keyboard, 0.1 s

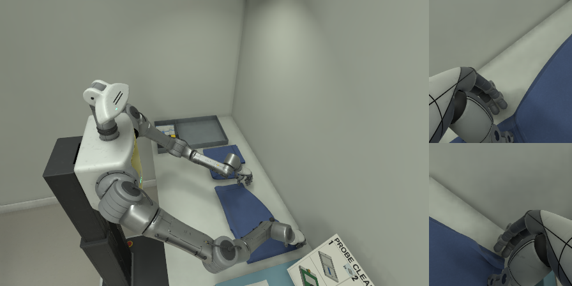R 464 1122 554, 5 100 1, 96 -5 29, 36, tips 14 25 134, 25 77 135, 7 77 135, -12 77 132. L 256 1126 936, -5 100 -2, -96 -5 -27, 36, tips 14 -25 134, 25 -77 136, 7 -77 135, -11 -77 131. Base. Camera 1159, 4 65 76, 100 -6 0

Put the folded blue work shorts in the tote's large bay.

R> f1 s1 l1 x4 thumb 0 3 0 index 0 -3 0 middle 0 -2 0 ring 0 -3 0 L> r3 e1
